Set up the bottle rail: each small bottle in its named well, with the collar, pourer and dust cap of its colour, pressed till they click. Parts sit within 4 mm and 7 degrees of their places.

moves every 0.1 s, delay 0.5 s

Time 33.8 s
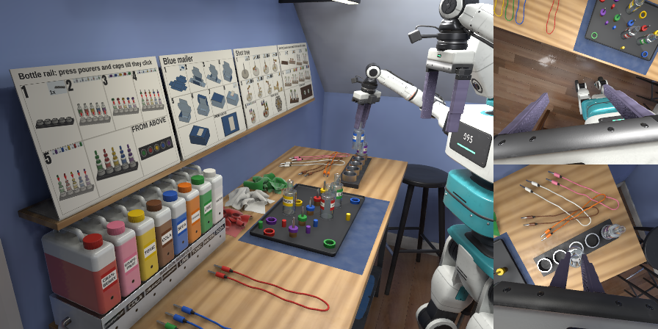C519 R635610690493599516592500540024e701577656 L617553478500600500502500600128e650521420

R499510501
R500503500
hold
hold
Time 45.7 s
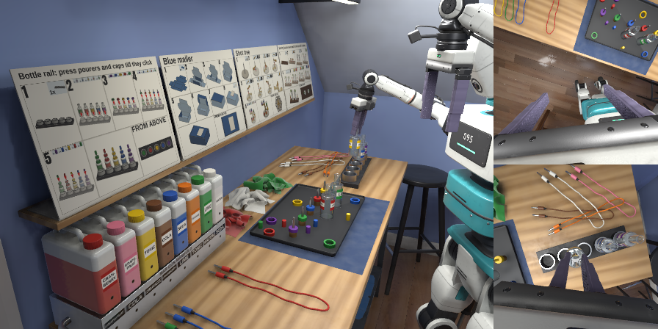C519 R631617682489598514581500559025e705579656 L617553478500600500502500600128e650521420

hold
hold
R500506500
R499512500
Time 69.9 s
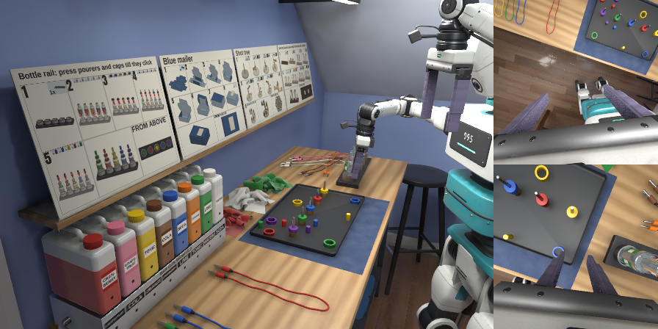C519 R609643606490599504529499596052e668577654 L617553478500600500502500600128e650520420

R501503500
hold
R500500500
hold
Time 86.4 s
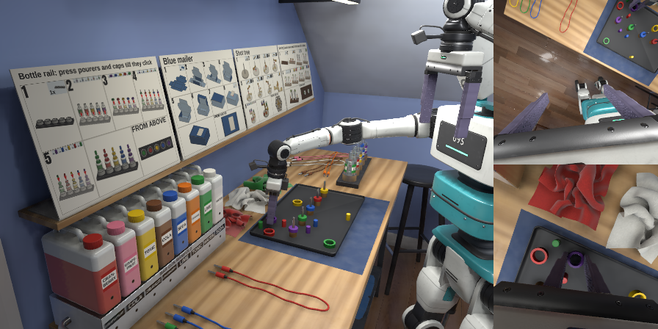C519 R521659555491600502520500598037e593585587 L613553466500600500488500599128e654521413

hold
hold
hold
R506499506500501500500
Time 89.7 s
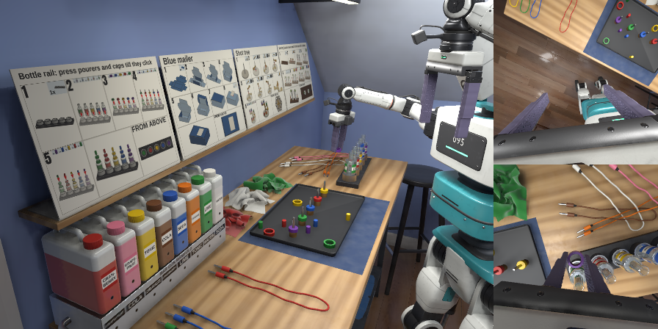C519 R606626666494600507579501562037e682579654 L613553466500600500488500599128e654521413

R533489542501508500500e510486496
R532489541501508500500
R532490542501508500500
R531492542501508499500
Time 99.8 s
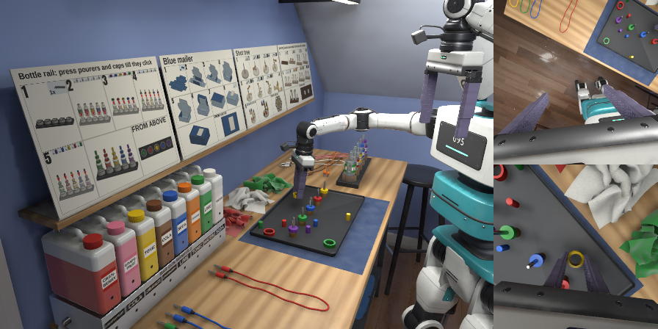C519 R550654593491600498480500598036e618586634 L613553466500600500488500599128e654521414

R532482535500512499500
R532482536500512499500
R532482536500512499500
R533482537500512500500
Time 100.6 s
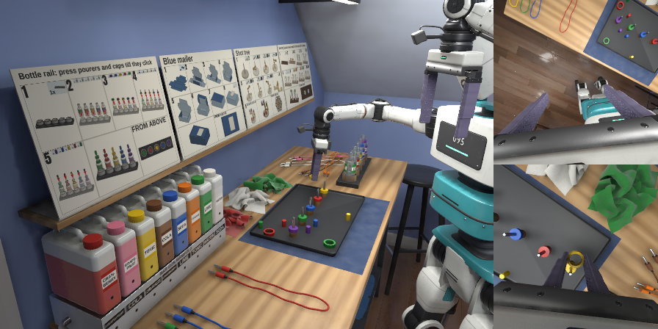C519 R574641619491600501512500599036e645579651 L613553466500600500488500599128e654521413

R533482537500512500500
R533482537500512500500
R533482536501512499500e531499497
R532482536501512499500e527500496
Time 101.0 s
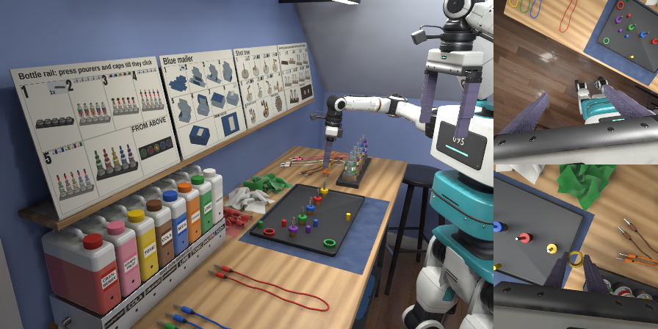C519 R589632636491600502530500595036e664575654 L613553466500600500488500599128e654521413

R532482536500512499500e525500496
R532482537500512499500e522498495
R532484538500512500500e523489493
R532487538500512500500e523479491
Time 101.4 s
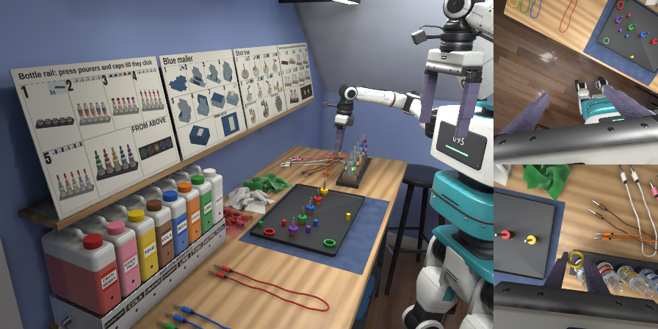C519 R602625650492600504545500589036e681573654 L613553466500600500488500599128e654521414

R532490537501512500500
R531501534501512500500
R527511530501510499500
R517515519501506499500
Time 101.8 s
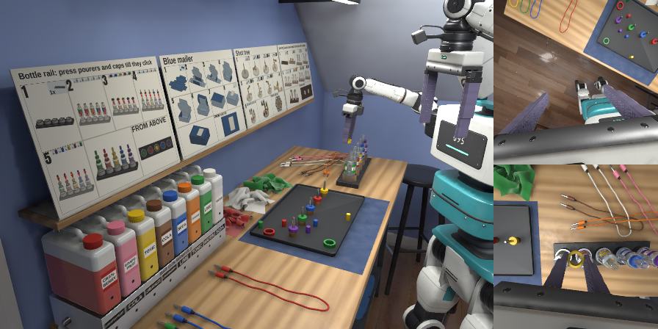C519 R618616669493600505563501578036e692571651 L613553466500600500488500599128e654521413

R507514508
R501509502
R500504500
hold
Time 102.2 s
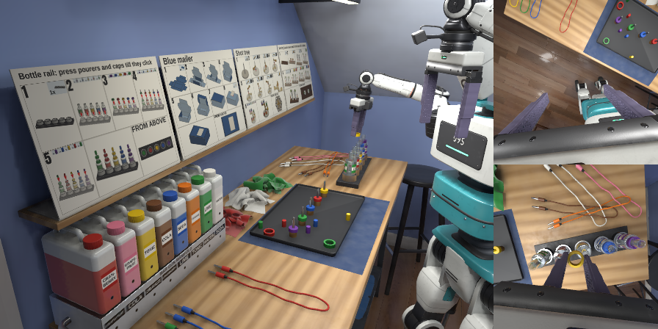C519 R630617682494600506574501567036e700567648 L613553466500600500488500599128e654521413

hold
hold
R500504499
R501509498
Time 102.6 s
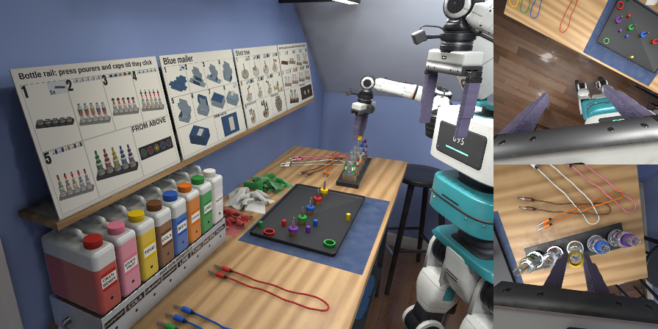C519 R632621684494600507575500566036e701567647 L613553466500600500488500599128e654521413

R501511498
R501510499
R500509500
R500507500
R500504500
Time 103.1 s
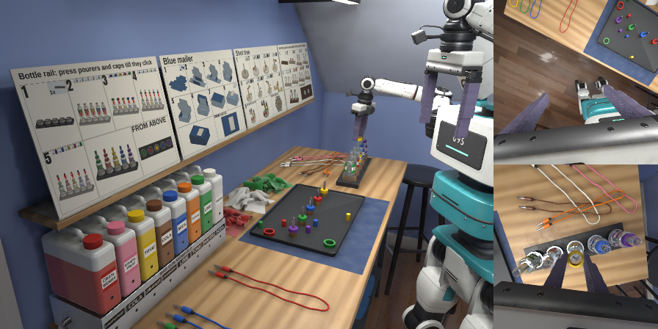C519 R632624684494600507575500566036e702568647 L613553466500600500488500599128e654521413

R500501500
hold
hold
R500508500
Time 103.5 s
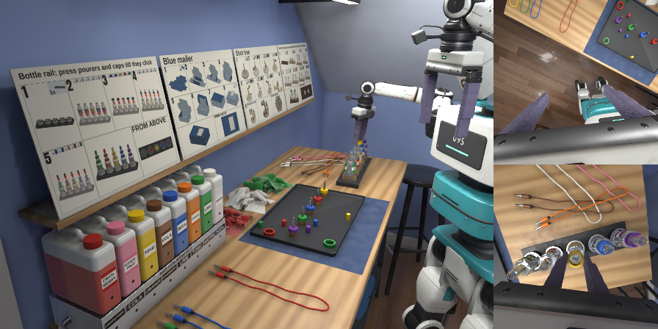C519 R632627683494600507575500566036e703568647 L613553466500600500488500599128e654521413

R500515500
R500517500
R500516501500500501516
R500509501
hold
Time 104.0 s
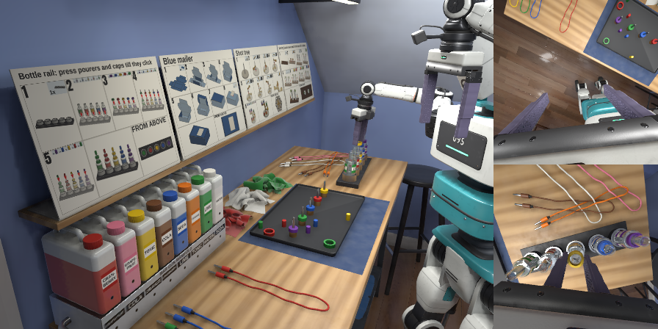C519 R632630683495600507575500566036e703568647 L613553466500600500488500599128e654521413

hold
hold
hold
R500492500
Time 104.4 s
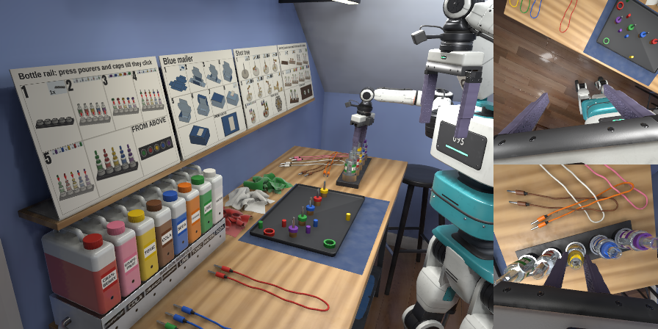C519 R632635684494600507575500566052e703569647 L613553466500600500488500599128e654521413

R500482499500500500493
R499470497e497497501
R495462492500498500500e495497502
R484470479500493500500e491498504
R473483466501488500500
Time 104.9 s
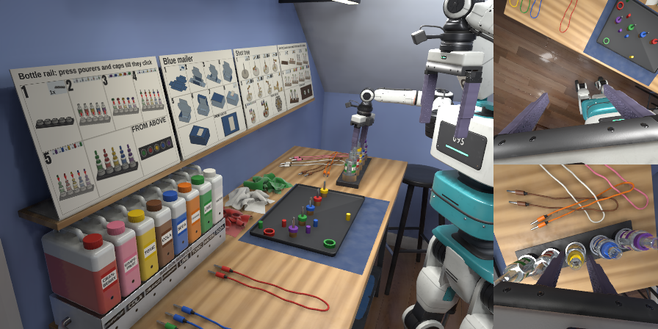C519 R632634684494600507575500566052e704569647 L613553466500600500488500599128e654521413

R467496460501486501500
R467504459501486501500
R467507459500486501500
R466508459500486501500
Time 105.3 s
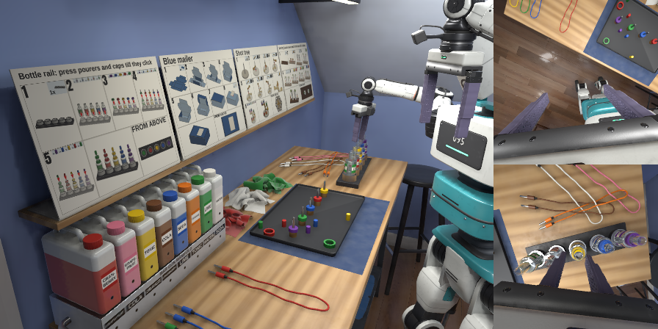C519 R629620679493600507572501569045e702568647 L613553466500600500488500599128e654521413

R466509457500486502500
R467510456500486502500
R467510457500486502500
R466510458500486502500
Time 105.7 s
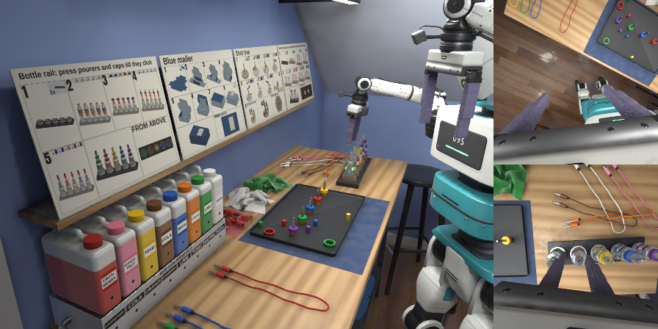C519 R612620659490599507553500585045e694568650 L613553466500600500488500599128e654521413

R467510459500486502500
R468509460500486502500
R469508461500486502500
R469509460500486502500
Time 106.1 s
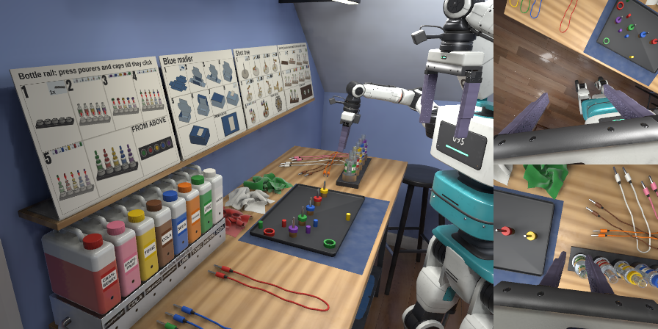C519 R599624642487599505536500593045e680570654 L613553466500600500488500599128e654521413

R467509459500486502500
R466508459500486502500
R467508459499486502500
R468509458499486502500e459509484
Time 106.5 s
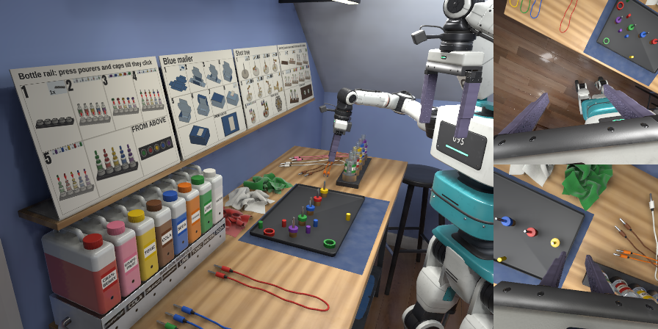C519 R583629621483599502512500599045e662574654 L613553466500600500488500599128e654521413

R469509458500486502500e460508481
R469508457500486503500e461508478
R469510457499486502500
R467510457499486502500
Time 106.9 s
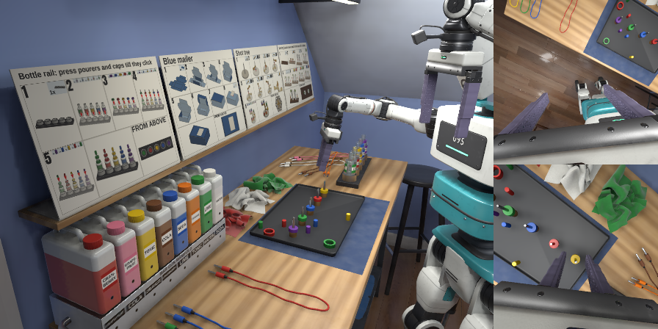C519 R571632605482598499493500600045e642580649 L613553466500600500488500599128e654521413

R467509457499486502500
R467508457499486502500
R468508458499486503500
R469509458499486503500
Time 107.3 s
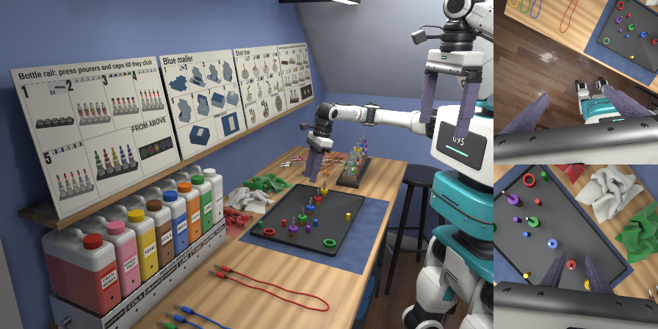C519 R557637586480598494472500596045e624584639 L613553466500600500488500599128e654521414

R468509458499486502500
R467510458499486502500
R468510458499486502500
R470511459499487502500e482498454
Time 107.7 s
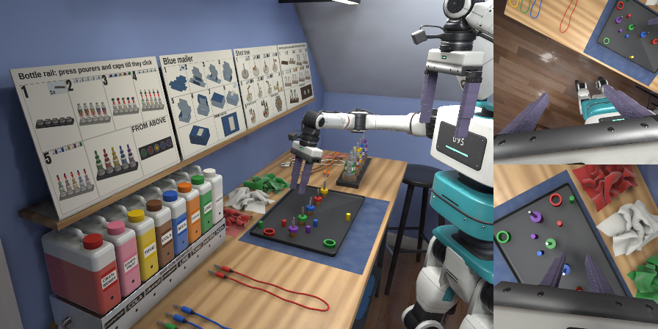C519 R542641566480597488451500587045e609588625 L613553466500600500488500599128e654521414

R474517463499489503500
R478523469499490503500
R486523482499494501500
R492517493499498501500
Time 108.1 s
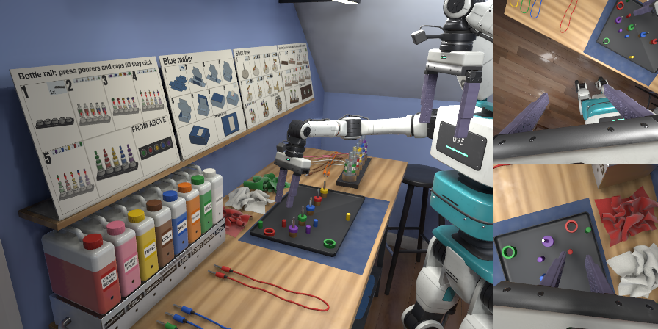C519 R528645547482597483433501574045e599589605 L613553466500600500488500599128e654521414

R496510500
R499504501
hold
R500501501500500500500
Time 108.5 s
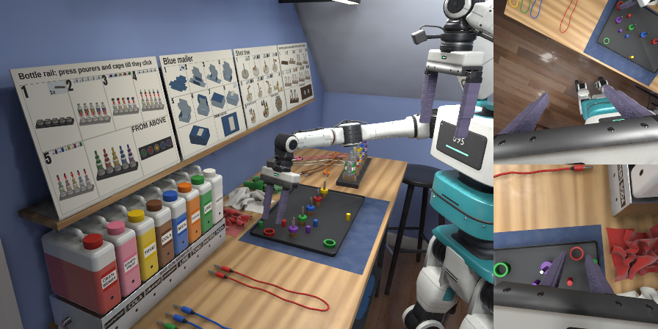C519 R519654534484596479423501564045e594590587 L613553466500600500488500599128e654521413

hold
R500500500
R500500500
R499505500
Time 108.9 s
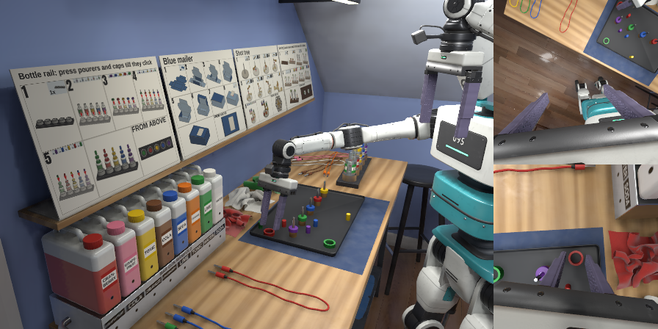C519 R518656534483596479423500564045e594592586 L613553466500600500488500599128e654521413

R499511501
R500513501
R500511501
R500506500
R500502500
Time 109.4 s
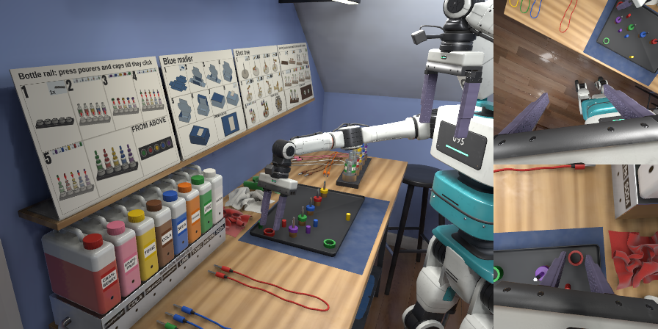C519 R518657534483596478423500563045e594592586 L613553466500600500488500599128e654521413

hold
R500500500500500500482
hold
hold
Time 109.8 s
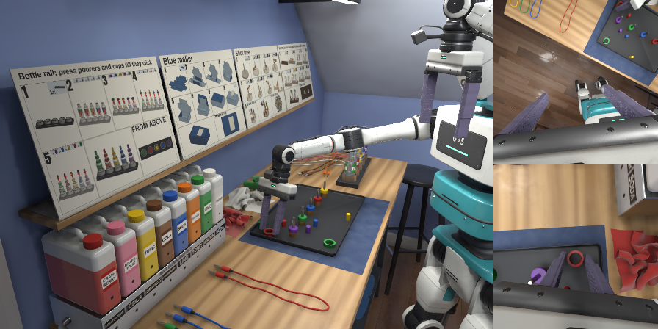C519 R518662534483596479423500564045e595594586 L613553466500600500488500599128e654521413

hold
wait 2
R500499500
R500492500
R500485501
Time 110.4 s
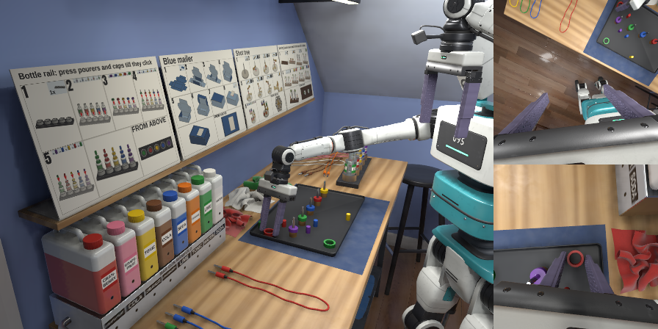C519 R518662534483596479423500563037e595594586 L613553466500600500488500599128e654521413

R500482501
R500484500
R500490500
R501496500
hold
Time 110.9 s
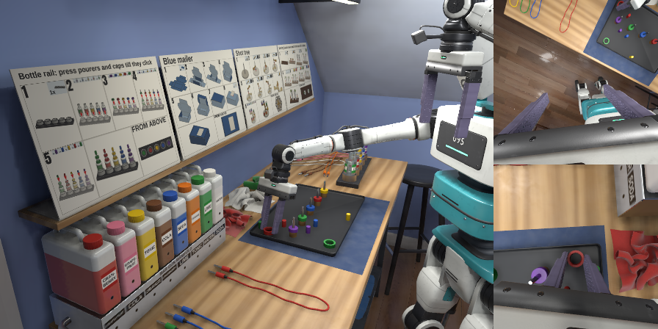C519 R518659534483596479423500563037e595593586 L613553466500600500488500599128e654521413

hold
hold
R504499507500503500500
R509496515500506500500
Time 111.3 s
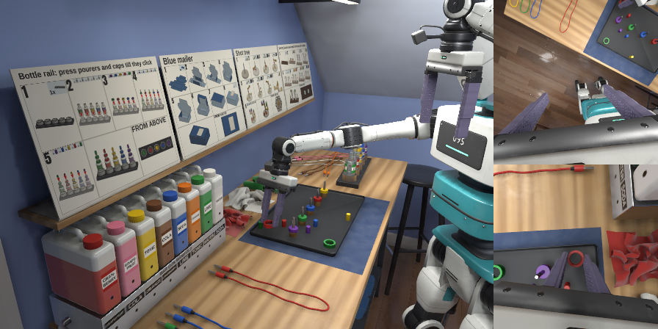C519 R518654534483596479423500563037e594591587 L613553466500600500488500599128e654521413

R515493527500511500500e509499539
R521491536500515500500
R525489542499517499500
R527489545499518498500
R528489546500518499500
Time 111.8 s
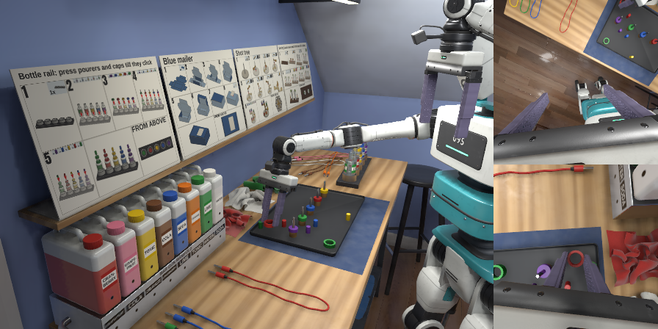C519 R520653537481596480426500567037e595592592 L613553466500600500488500599128e654521413

R528490545500518499500
R528489545500518499500
R528488545500518498500e527489533
R528488545500519499500
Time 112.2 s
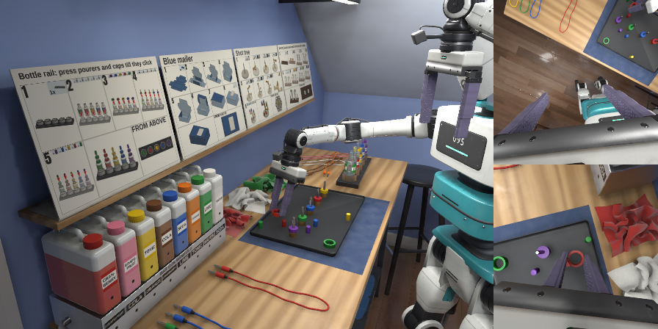C519 R529649553476596484442500582037e603591614 L613553466500600500488500599128e654521414

R529488545500519499500
R530488545500518499500
R530487545500518499500
R530488545500519499500
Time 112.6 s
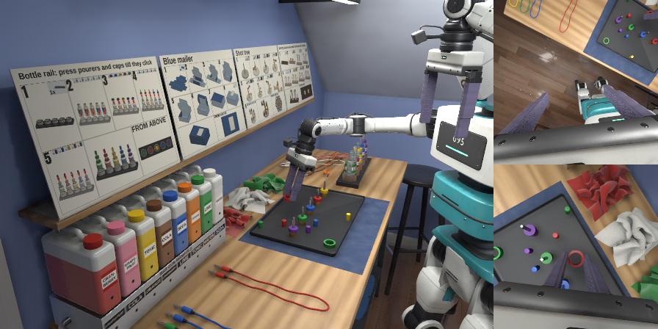C519 R541644573473596490467500594037e616588631 L613553466500600500488500599128e654521414

R531489545500519499500
R531490545500518499500
R532490544500518499500
R531489544500519499500
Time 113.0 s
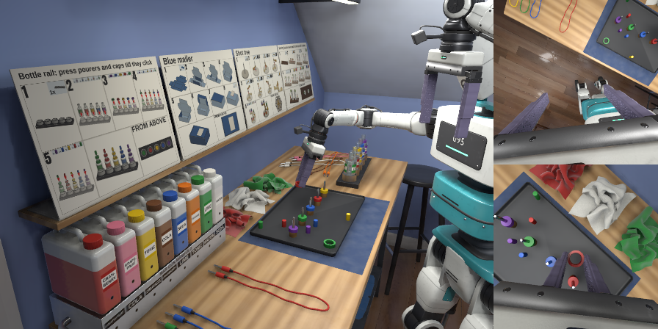C519 R556638595471596499499500600037e631584644 L613553466500600500488500599128e654521413

R531488543500519499500
R531489541501518499500
R532490539501518499500
R534490540500519499500
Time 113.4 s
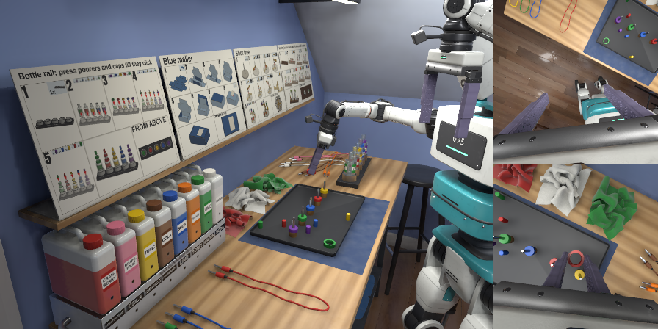C519 R570633615473596507527501596037e650578652 L613553466500600500488500599128e654521413

R536489539500518500500e539492498
R538488537500518500500
R541488534500518499500
R543488532500519499500
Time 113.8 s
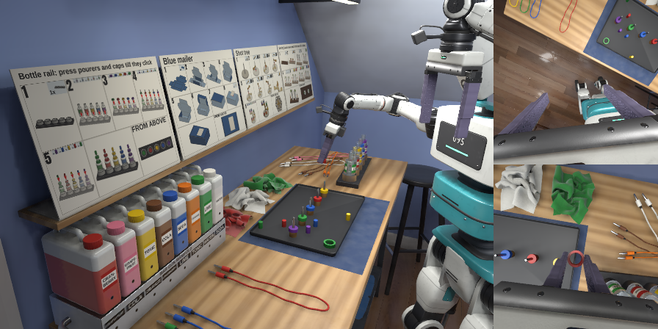C519 R583628634476596515554500584037e667573655 L613553466500600500488500599128e654521414

R544487530500518500500
R544490529501517500500e536496487
R540495527501516499500e530499488
R528503519500511499500e520500491
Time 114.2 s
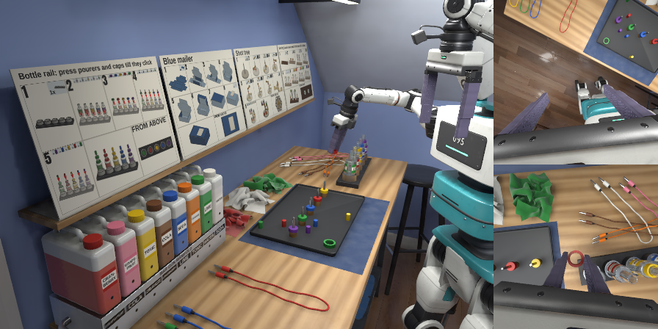C519 R600623650481596520575501566037e685569653 L613553466500600500488500599128e654521414

R515508511500506499500
R506506505500503500500
R502502502500501500500
hold
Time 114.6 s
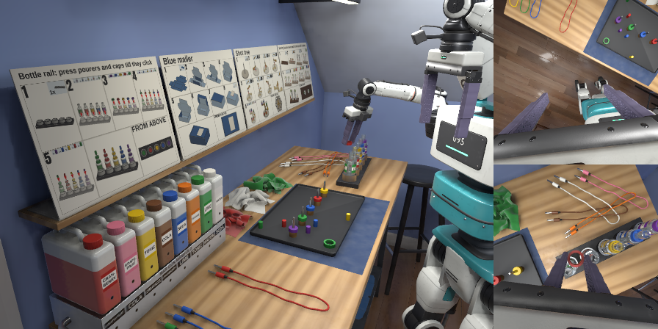C519 R619618663487596525590501544037e702567647 L613553466500600500488500599128e654521413

hold
hold
R500504499
R500509499
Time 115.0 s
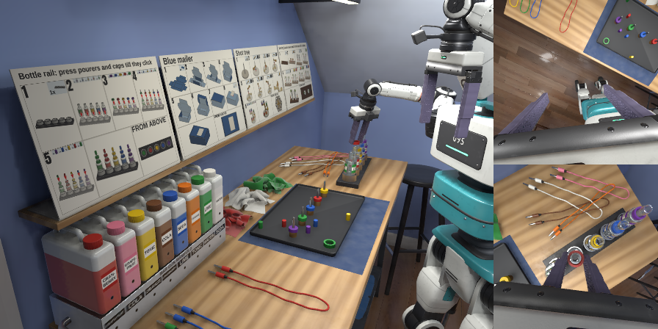C519 R624621666489596525592501538037e705567646 L613553466500600500488500599128e654521413

R500510499
R500509499
R500509499
R500507500
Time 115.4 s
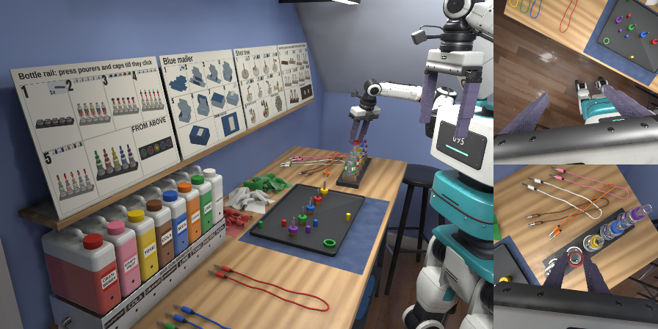C519 R624622666489596525592500538037e705567646 L613553466500600500488500599128e654521413

hold
R501501500
hold
hold
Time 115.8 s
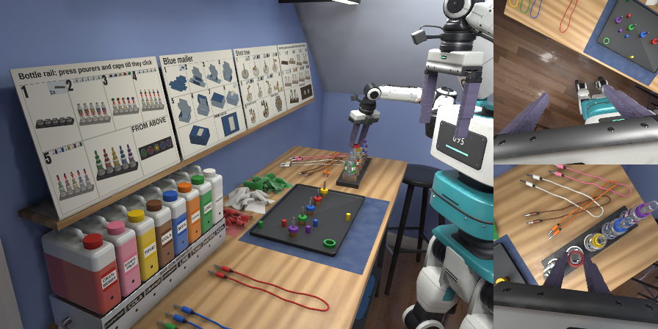C519 R624626666489596525592500538037e706567645 L613553466500600500488500599128e654521413

R499507501
R499515501
R499518500
R500516500500500500515
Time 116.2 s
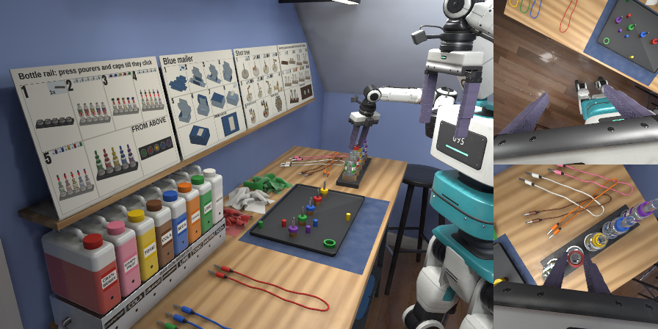C519 R624627666489596525592500538037e706567645 L613553466500600500488500599128e654521413

R501509500
hold
R500501500
hold
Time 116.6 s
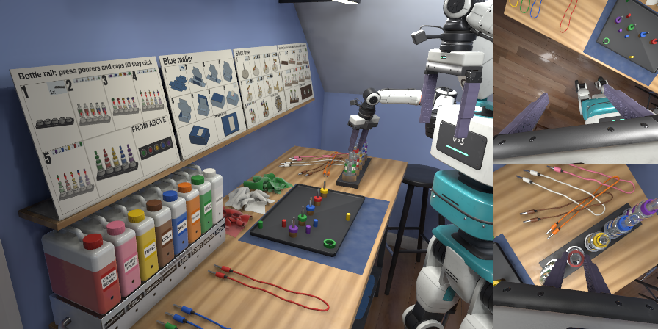C519 R624633666490596525592500538037e706567645 L613553466500600500488500599128e654521413

hold
hold
hold
R500491500
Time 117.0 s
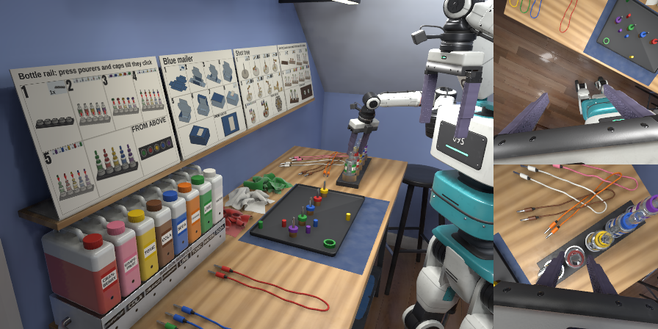C519 R624635666489596525592500538052e706567645 L613553466500600500488500599128e654521413

R499481500e501501500
R496469496e495503503
R489463491500498500500e488499506
R476475482499496500500e474497511
R463492472499494499500e461501516
R457503468499493499500e454504516
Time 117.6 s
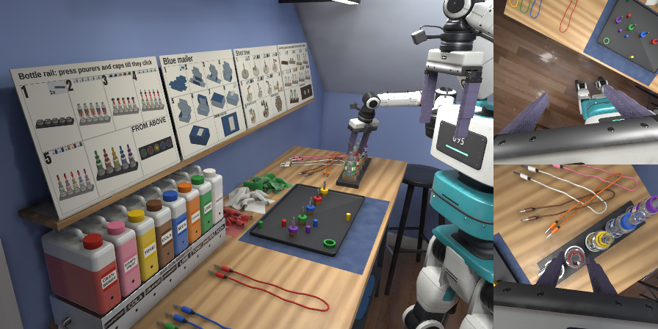C519 R624630666489596525592500538052e706567645 L613553466500600500488500599128e654521414

R458508467498493499500e453507513
R460509465498493499500
R460509463499492499500
R462510459499492500500
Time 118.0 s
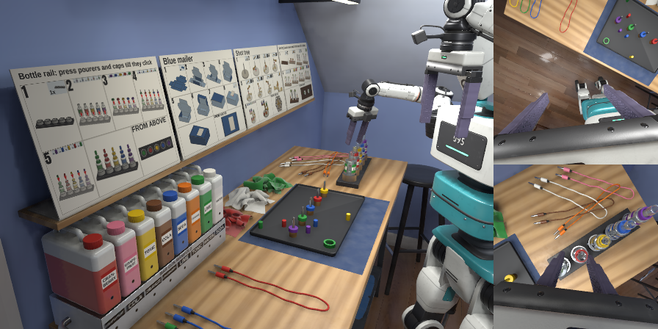C519 R616620660488596524591501542052e695567650 L613553466500600500488500599128e654521413

R465511456498492500500
R470510455498492499500
R474510454498492499500
R477510453499492500500
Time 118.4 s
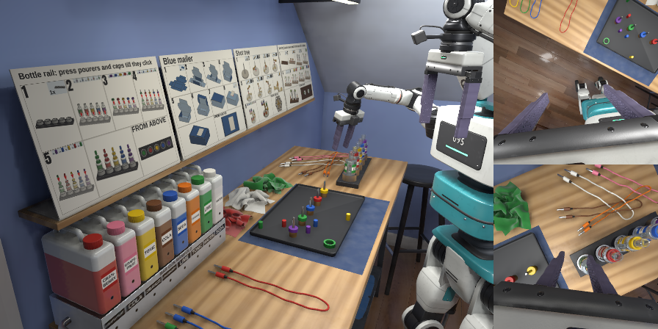C519 R597623645488597521586500552052e673571654 L613553466500600500488500599128e654521414

R480510451499492500500
R481510449498492499500e457511482
R483510448498492499500e458509479
R486510449498492499500
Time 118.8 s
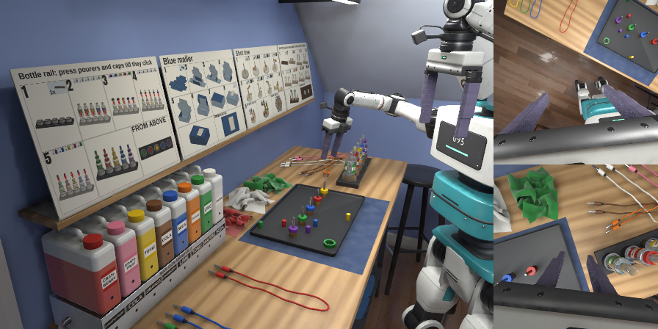C519 R582628622487598516578500563052e651578652 L613553466500600500488500599128e654521414

R489511448498492499500
R491510448498493499500
R493509448499493499500
R495509447499492499500
